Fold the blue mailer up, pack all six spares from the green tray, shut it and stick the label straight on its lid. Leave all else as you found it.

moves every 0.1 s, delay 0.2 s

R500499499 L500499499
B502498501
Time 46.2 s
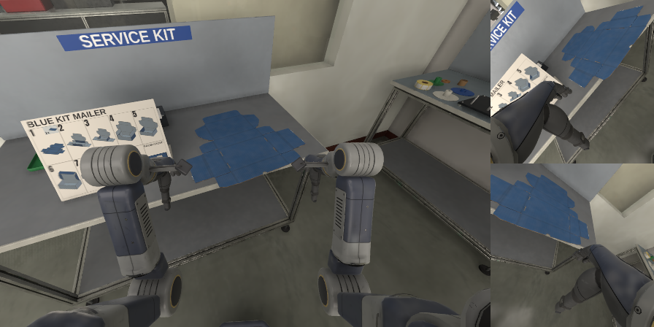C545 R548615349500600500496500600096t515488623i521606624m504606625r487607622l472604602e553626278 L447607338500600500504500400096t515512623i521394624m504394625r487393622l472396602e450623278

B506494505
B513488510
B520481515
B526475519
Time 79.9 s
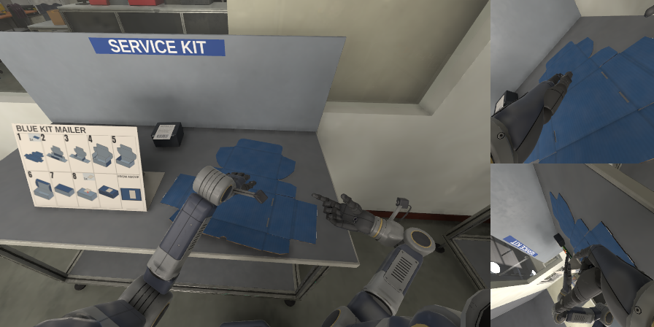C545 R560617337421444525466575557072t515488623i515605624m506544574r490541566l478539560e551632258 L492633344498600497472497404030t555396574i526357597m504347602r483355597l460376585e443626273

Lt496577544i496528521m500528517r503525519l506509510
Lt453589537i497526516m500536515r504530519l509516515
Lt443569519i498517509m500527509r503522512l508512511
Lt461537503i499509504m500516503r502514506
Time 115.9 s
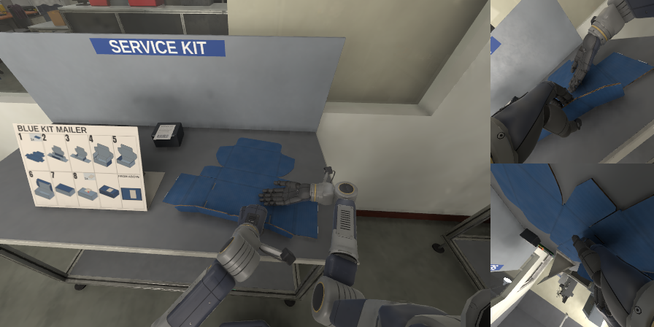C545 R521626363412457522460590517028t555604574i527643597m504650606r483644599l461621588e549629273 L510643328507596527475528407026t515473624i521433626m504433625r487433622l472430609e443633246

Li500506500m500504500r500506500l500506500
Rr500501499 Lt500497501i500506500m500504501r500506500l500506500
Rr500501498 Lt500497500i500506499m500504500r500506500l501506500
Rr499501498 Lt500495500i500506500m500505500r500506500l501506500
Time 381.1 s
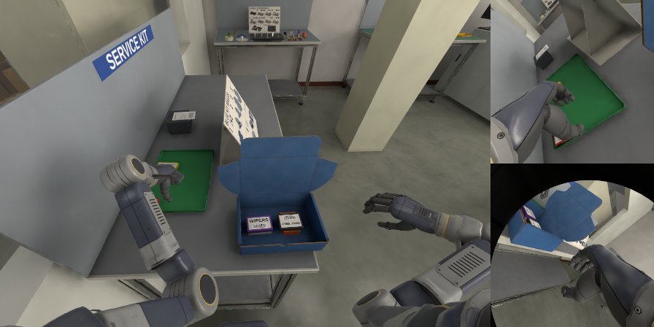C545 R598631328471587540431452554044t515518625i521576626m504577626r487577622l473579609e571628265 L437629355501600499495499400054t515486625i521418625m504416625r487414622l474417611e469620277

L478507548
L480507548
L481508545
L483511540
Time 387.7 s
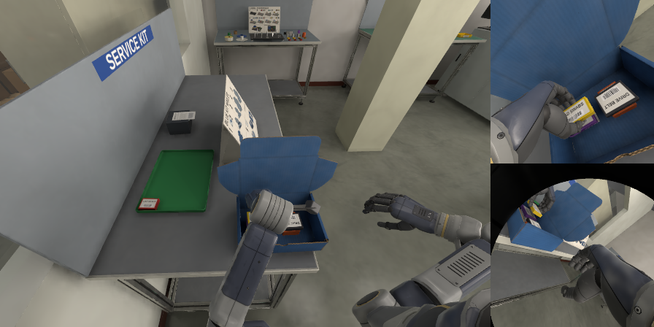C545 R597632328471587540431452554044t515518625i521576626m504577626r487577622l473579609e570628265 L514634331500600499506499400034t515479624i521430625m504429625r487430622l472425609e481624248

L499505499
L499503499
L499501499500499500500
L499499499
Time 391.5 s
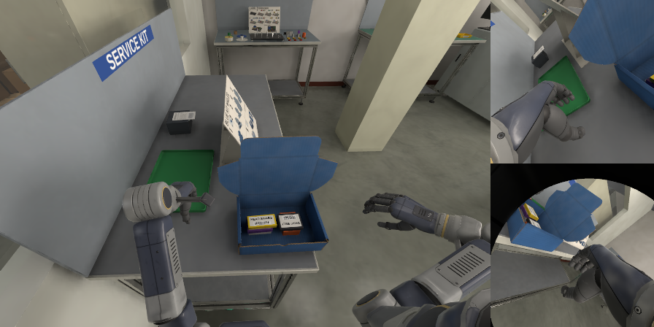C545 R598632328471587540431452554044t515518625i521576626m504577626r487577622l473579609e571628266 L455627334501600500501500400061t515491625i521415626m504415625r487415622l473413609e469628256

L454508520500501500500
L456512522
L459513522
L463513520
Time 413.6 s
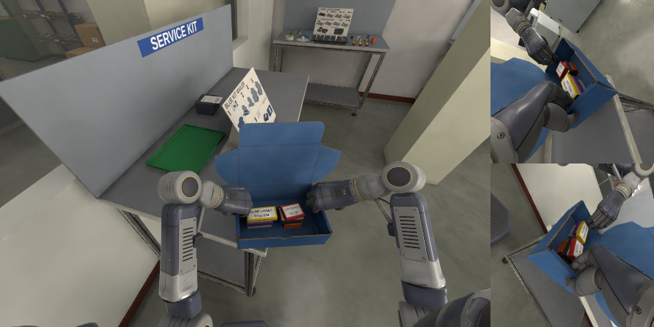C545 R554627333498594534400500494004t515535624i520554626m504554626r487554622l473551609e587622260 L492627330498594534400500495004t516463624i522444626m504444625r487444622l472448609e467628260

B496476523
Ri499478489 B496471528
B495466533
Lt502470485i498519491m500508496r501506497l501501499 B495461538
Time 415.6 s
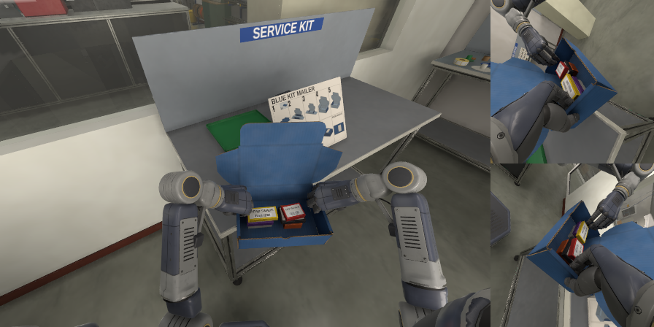C545 R555627333498594534400500494004t515535624i521554626m504554626r487554622l473551609e587622260 L493627330498594534400500496004t515463624i520444625m503444625r487444621l472448609e467628259

B494442558
B494445555
B493449551
B494453547
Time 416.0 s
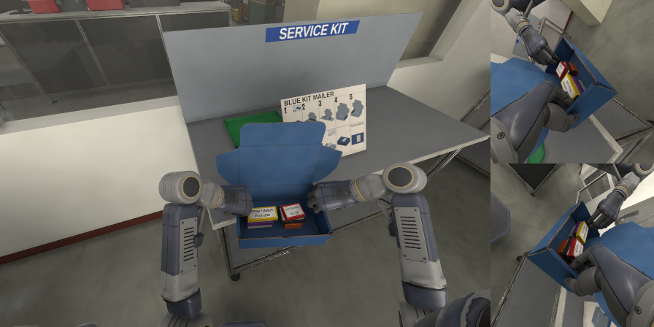C545 R555627333498594534400500494004t515535624i521554626m504554626r487554622l473551609e587622260 L493627330498594534400499496004t515463624i520444625m503444625r487444621l472448609e467628260

B495457543
Ll500501500 B495461539
B495466534
B496471529
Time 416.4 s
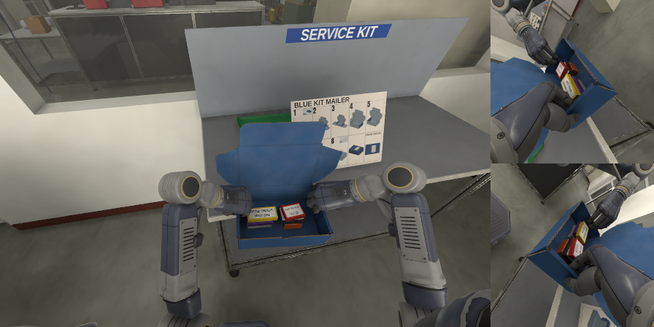C545 R555627333498594534400500494004t515535624i521554626m504554626r487554622l473551609e587622260 L493627330498594534400500496004t515463624i520444625m503444625r487444621l472448609e467628259

Ri498477488m500493497 B496477523
B497482518
B498488512
B499493507
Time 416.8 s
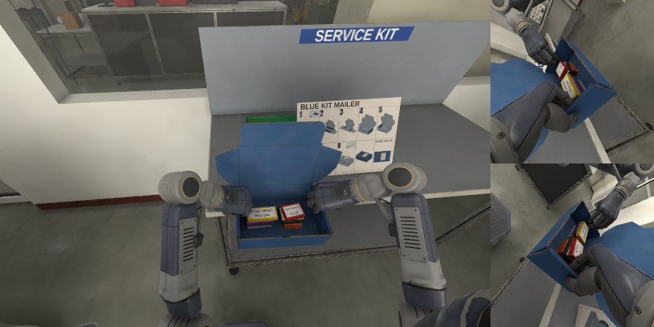C545 R555627333498594534400500494004t515535624i521554626m504554626r487554622l473551609e586622260 L493627330498594534400499496004t515463624i520444625m503444625r487444621l472449609e467628259

hold
B500496500
B500491499
B500485500
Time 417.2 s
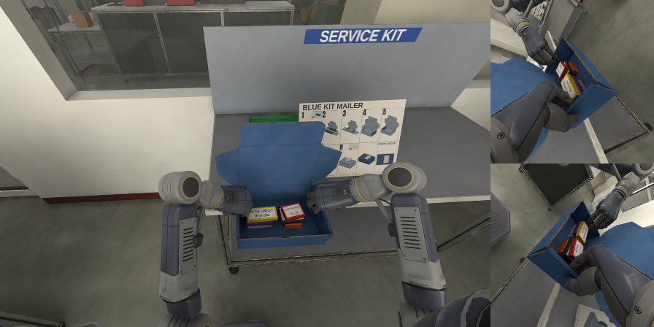C545 R555627333498594534400500494004t515535624i521554626m504554626r487554622l473551609e587622260 L493627330498594534400499496004t515463624i520444625m503444625r487444621l472449609e467628259

B500480500
B500475500
B500470500
B500466501
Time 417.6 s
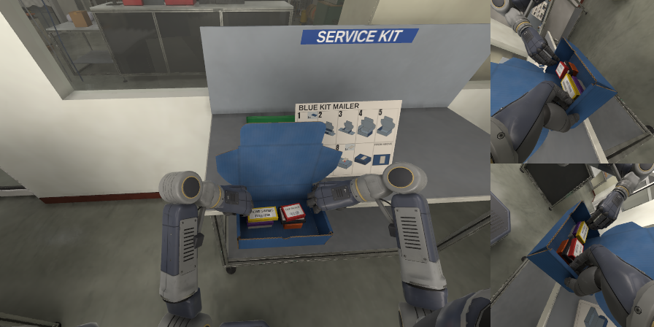C545 R555627333498594534400500495004t515535624i521553626m504554626r487554622l473551609e588622260 L493627330498594534400500496004t515463624i520444625m503444625r487444621l472449609e468628259

B500462501
B500458500
B500454500
B500450500
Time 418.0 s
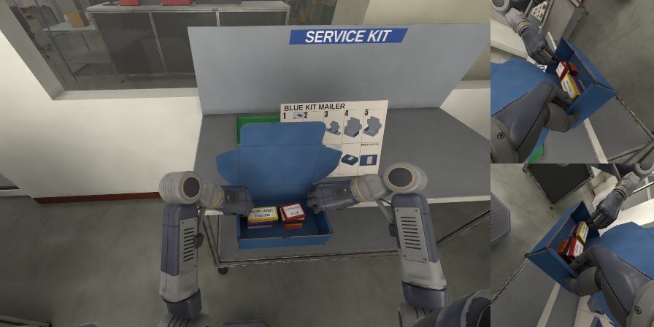C545 R555627333498594534400500495004t515535624i521553626m504554626r487554622l473551609e588622259 L493627330498594534400500496004t515463624i520444625m503444625r487444621l472449609e468628259

Rt503531486m501494497 B500446500
B500444500
B500441500
Lt502471486 B500439500
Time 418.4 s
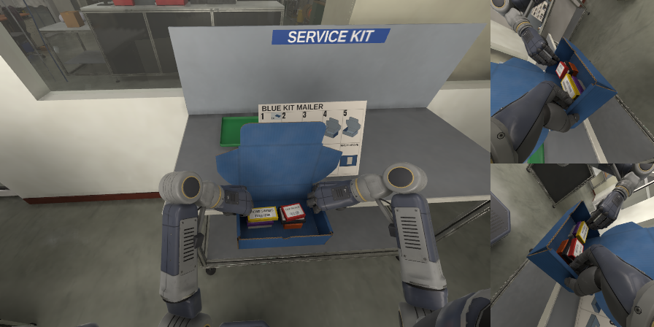C545 R555627333498594534400500495004t515535624i521553626m504554626r487554622l473551609e588622259 L493627330498594534400500496004t515463624i520444625m503444625r487444621l472449609e468628259

B500437501
B500435501
B500434500
B500433500
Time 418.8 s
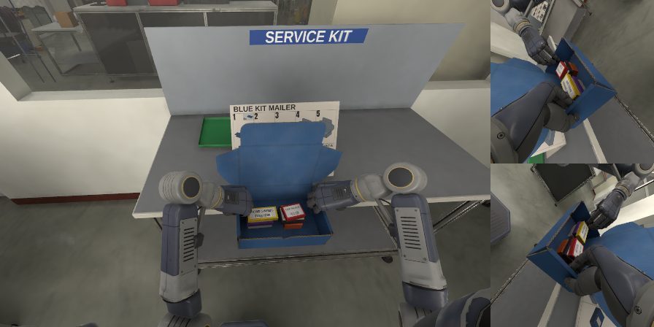C545 R555627333498594534400500495004t516535624i521553625m505554626r487554622l473551609e587622259 L493627330498594534400500496004t515463624i520444625m503444625r487444621l471449609e468628259

B500433500
Ri498476487 B500433500
B500433500
B500434501
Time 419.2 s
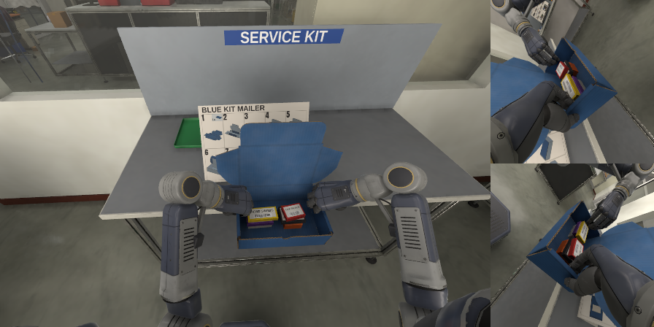C545 R555627333498594534400500495004t516535624i521553625m505554626r487554622l473551609e587622259 L493627330498594534400500496004t515463624i520444625m503444625r487444621l471449609e468628259

B500435501
B500437500
B500439500
B500441500
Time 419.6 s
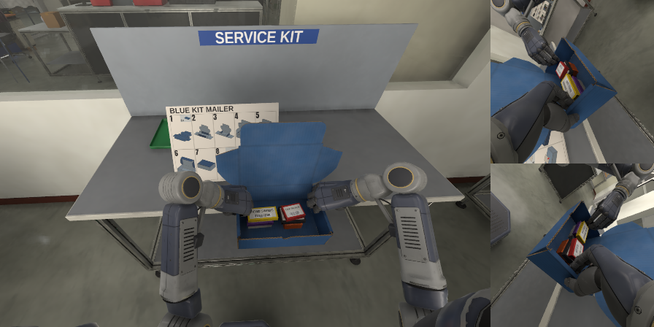C545 R555627333498594534400500495004t515535624i520553625m505554626r487554622l473551609e587622259 L493627330498594534400499496004t515463624i520444625m503444625r487444621l471449609e467628259

B500444500
B500447500
B500450500
B500454501
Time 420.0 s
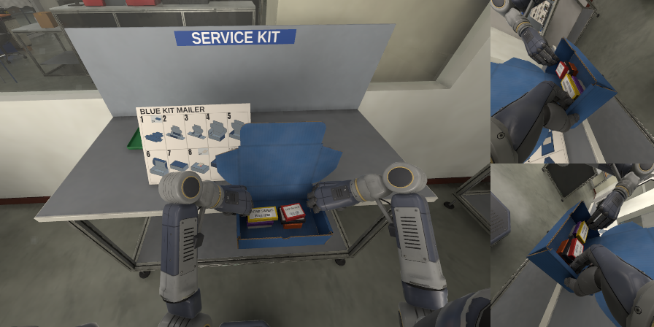C545 R555627333498594534400500494004t515535624i520553625m505554626r487554622l473551609e587622260 L493627330498594534400499496004t515463624i520444625m503444625r487444621l471449609e467628259

B500458501
B500462500
B500466500
B500471500
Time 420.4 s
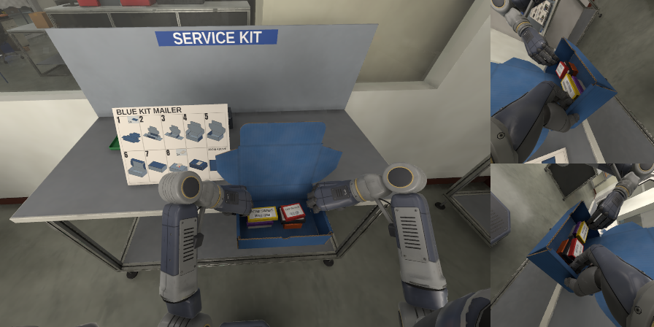C545 R555627333498594534400500494004t515535624i520553625m505554626r487554622l473551609e587622260 L493627330498594534400499496004t515463624i520444625m503444625r487444621l471449609e467628259

B500476500
B500481500
B500486500
B500491500
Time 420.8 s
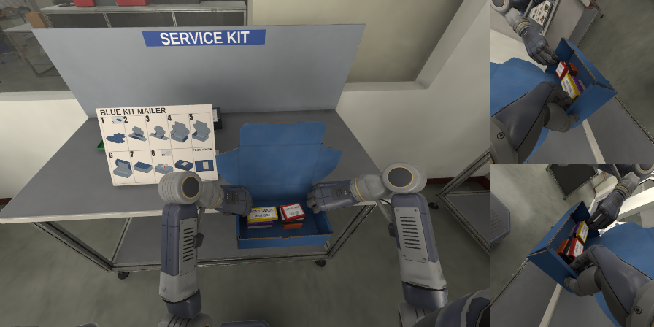C545 R555627333498594534400500494004t515535624i520553625m505554626r487554622l473551609e586622260 L493627330498594534400499496004t515463624i520444625m503444625r487444621l471449609e467628259

Rm500495498 B500495500
B502495500
B507489500
B513479501
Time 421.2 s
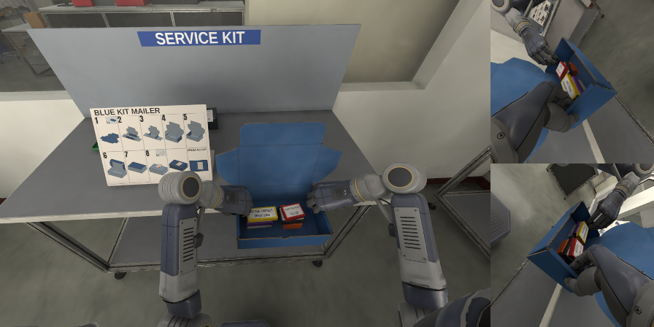C545 R555627333498594534400500494004t515535624i520553625m505554626r487554622l473551609e587622260 L493627330498594534400499496004t515463624i520444625m503444625r487444621l471449609e467628259

L503500501500499500500 B519469501
B524461500
B528455500
B531450501
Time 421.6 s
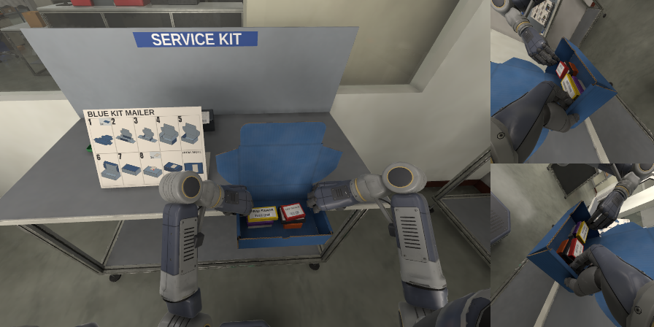C545 R556627333499594534400500495004t515535624i520553625m504554626r487554622l473551609e589622261 L494627330499594534400500495004t515463624i520445625m503444625r487444621l471448609e469628260

B532446501
B533444501
B534445501
B533447501
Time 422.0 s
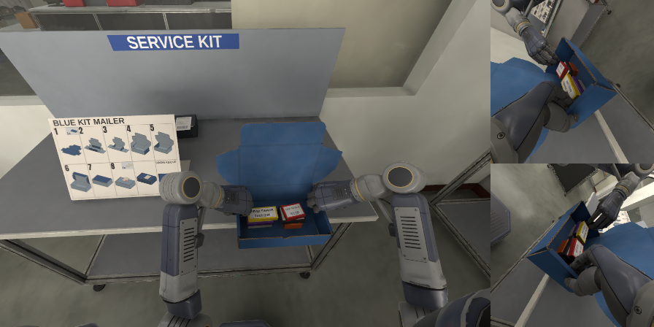C545 R555627333498594534400500495004t515535624i520553625m504554626r487554622l473551609e588622260 L493627330498594534400500495004t515463624i520445625m503444625r487444621l471448609e468628259

B530450501
B527455501
B523462501
B518470500
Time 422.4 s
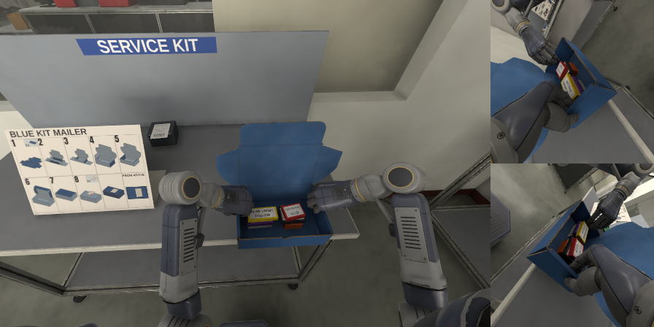C545 R555627333498594534400500495004t515535624i520553625m504554626r487554622l473551609e587622259 L493627329498594533400500495004t515463624i520444625m503444625r487444621l471448609e467628258

B513479500
B507489500
hold
hold
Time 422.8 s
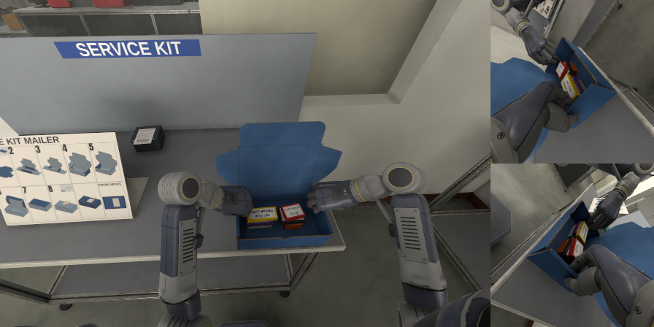C545 R554627332498594534400500494004t515535624i520553625m504554626r487554622l473551609e586622259 L492627329498594534400499495004t515463624i520444625m503444625r487444621l471448609e466628258

hold
L500499500
R503500501500501500500
hold
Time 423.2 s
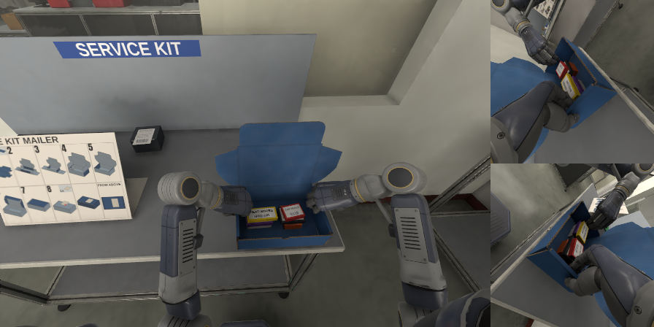C545 R555627333498594534400500494004t515535624i520553625m504554626r487554622l473551609e588622260 L493627330498594534400500495004t515463624i520445625m503444625r487444621l471448609e468628259

hold
hold
R494499504 L494500504500500500500
R489500511500500500500 L490501510
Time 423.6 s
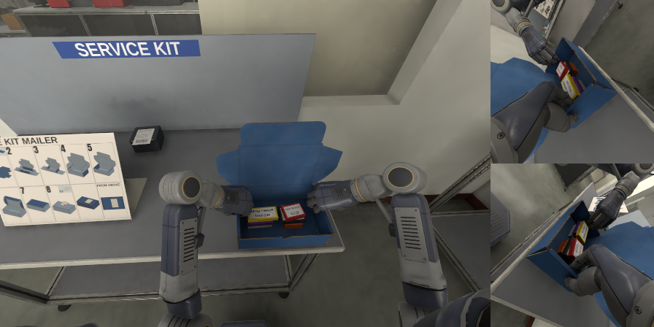C545 R555627333498594534400500495004t515535624i520553625m504554626r487554622l473551609e587622259 L493627330498594534400500495004t515463624i520444625m503444625r487444621l471448609e467628259

R485500517 L487501516t502472487m501507497r501505498l501502499
R483500520 L484501521
R481500522 L481501523
R480500524m499496499r501495498 L479500524
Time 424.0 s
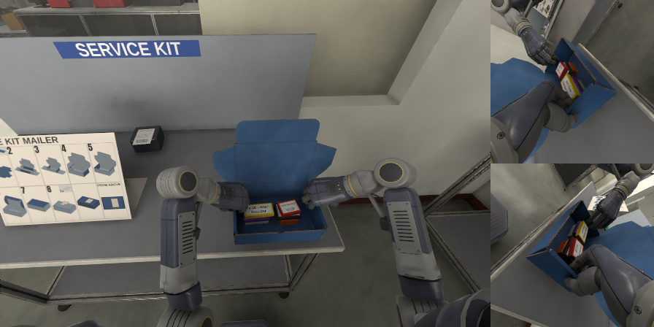C545 R552628338498594534400500495004t515535624i520553625m504554626r487554621l473551609e588620264 L490628334498594533400499495004t515463624i520445625m504444625r488444621l472449609e468626263

R479500525 L479500525
R479500525 L480500526
R479500525 L480500526
R478500524 L479500525e498488522
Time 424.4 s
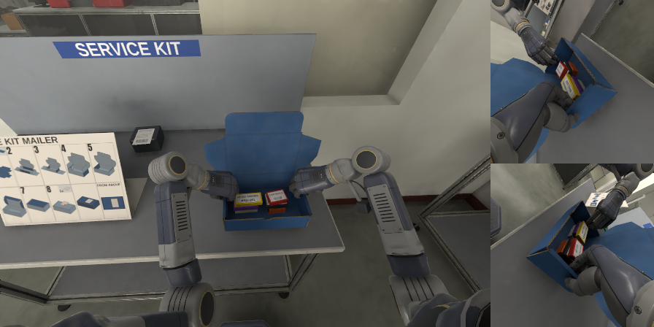C545 R543628349498594533400500495004t515535624i520553625m503554626r487554622l473551609e588617273 L482629346498594533400500496004t515463624i520445625m504444625r488444621l472450608e468623272

R478501523 L480500524e497487522
R479501523 L481500524e494487522
R479500524 L480499525e492487522
R480500524 L480499525e490486522
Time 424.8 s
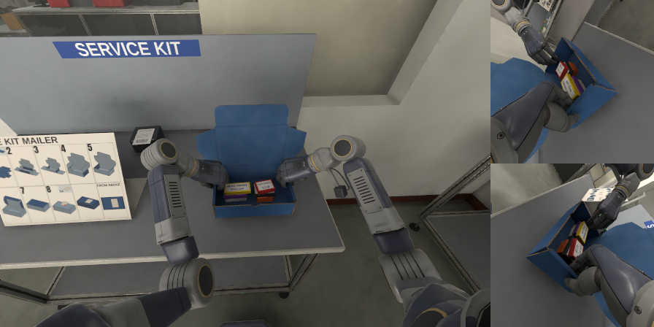C545 R534629360498594533400500495004t515535624i520553625m503554626r487554622l473551609e585612283 L473629357498594533400500495004t515463624i520445625m504444625r488444621l472450608e467618281

R482504522 L482503523e490487519
R485508520 L485508521
R489511516 L490512517
R492513512 L494514512
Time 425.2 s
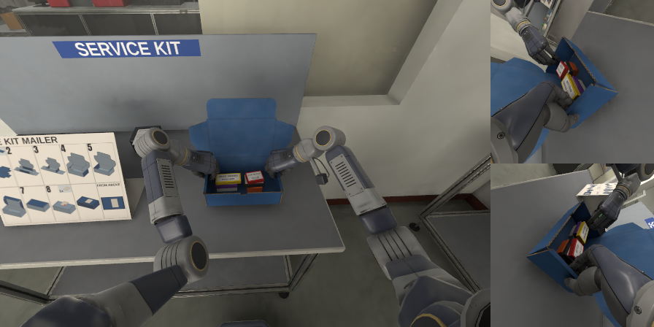C545 R526631371498594533400500495004t515535624i520553625m503554626r487554621l473551609e581607293 L465630369498594533400500496004t515463624i520445625m504444625r488444621l472450608e463612290

R496514507 L497514506
R499512502 L500512501
R500507499 L501507499
hold
